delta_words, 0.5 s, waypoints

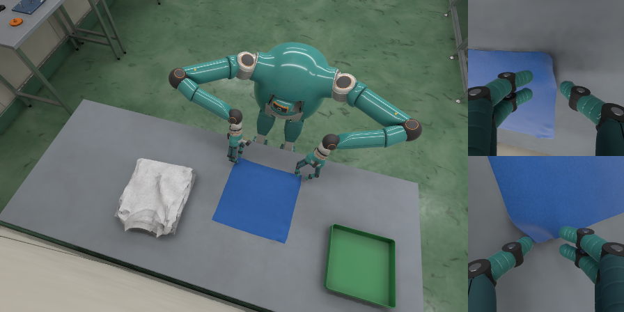R 25 1170 618, 6 92 -40, -53 -31 -79, 30, tips 0 -24 146, 12 23 147, -12 23 147. L 347 1169 521, -32 91 -25, 89 20 -41, 30, tips 0 24 146, 12 -23 147, -12 -23 146. Base. Camera 1218, 1 88 47, 100 -1 0

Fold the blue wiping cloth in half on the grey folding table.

R left 8 up 8 away 10 tipaway 4 cw 8 tipright 2 open 6t500497500i500503500m500503500 L up 8 away 2 tipnear 1 cw 9 tipright 5 open 1t500500500i500500500m500500500 B501500500
